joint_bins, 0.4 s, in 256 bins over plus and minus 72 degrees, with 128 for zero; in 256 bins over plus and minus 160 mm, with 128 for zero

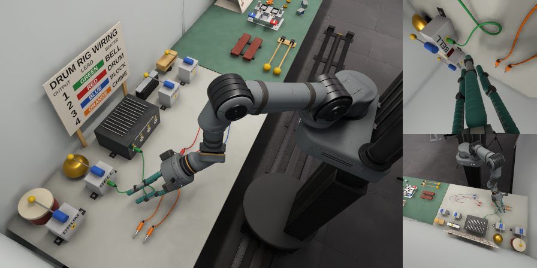R joints -62 20 70 114 19 -70 109, 532 507 89, 60 56 -57, -41 -39 -82, 34. Torso joints 830. Base. Camera 220 772 980, 22 -53 -82, -89 -46 7

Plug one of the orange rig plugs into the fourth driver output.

141 124 130 132 95 124 123 67 128 128 128 128
